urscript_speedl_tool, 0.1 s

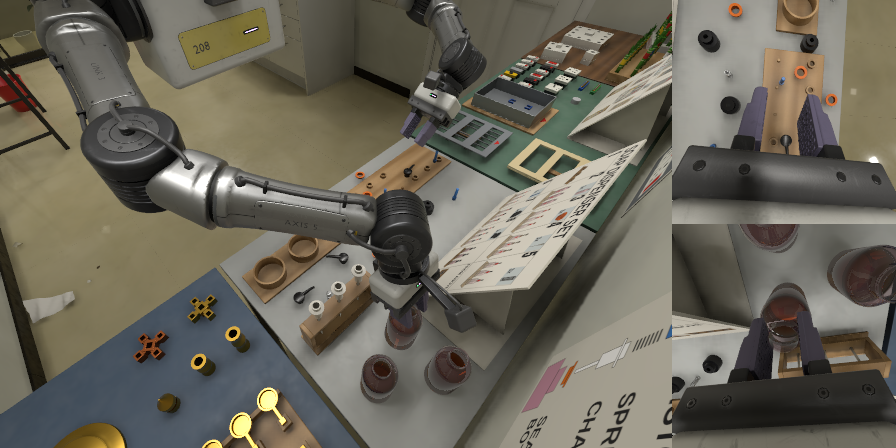R 100 469 201, 18 96 -19, -73 0 -69, 27. L 165 426 597, -54 71 -45, -64 0 77, 32. Base. Camera 608, -3 78 63, 100 3 0

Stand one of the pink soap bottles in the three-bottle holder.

speedl(in_tool([0.049, 0.003, -0.197, 0.00, 0.00, 0.00]), a=5) # right
rq_move(255) # right
speedl(in_tool([0.000, 0.000, 0.000, 0.00, 0.00, 0.00]), a=5) # left
rq_move(167) # left
set_base([0.000, 0.000, 0.00])
